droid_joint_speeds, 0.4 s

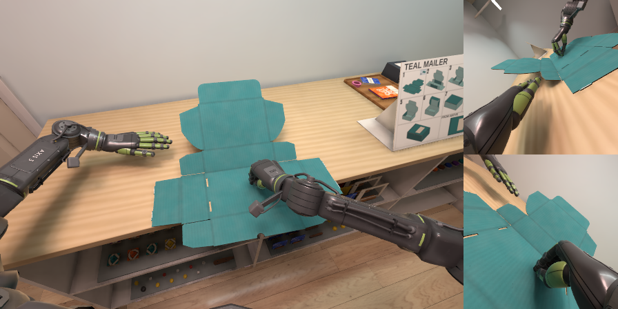R joints 59 32 -84 111 15 -51 60, 485 22 865, 28 20 -94, 76 55 35, 0, tips 14 50 121, 22 52 126, 4 50 123, -12 51 122, -28 53 109. L joints 34 61 -31 65 -57 71 98, 497 395 868, 16 -32 -93, -44 82 -36, 29, tips 55 -104 74, 27 -144 97, 5 -153 102, -18 -145 97, -40 -123 85. Torso joints 410. Base. Head 12 46. Camera 100 18 1381, 68 14 -72, 20 -98 0

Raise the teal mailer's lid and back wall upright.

[0.00, 0.00, 0.00, 0.01, 0.00, -0.01, 0.00, 1.00, 0.000, 0.000, 0.000, 0.000, 0.000, 0.000, 0.000, 0.000, 0.000, 0.000, 0.000, 0.000, 0.000, 0.000, 0.000, 0.60, -0.49, -0.19, -0.89, -0.25, 0.37, -0.31, 0.70, 0.000, 0.000, 0.000, 0.000, 0.000, 0.000, 0.000, 0.000, 0.000, 0.000, 0.000, 0.000, 0.000, 0.000, 0.000, 0.000, 0.000, 0.000, 0.000, 0.00, 0.00]
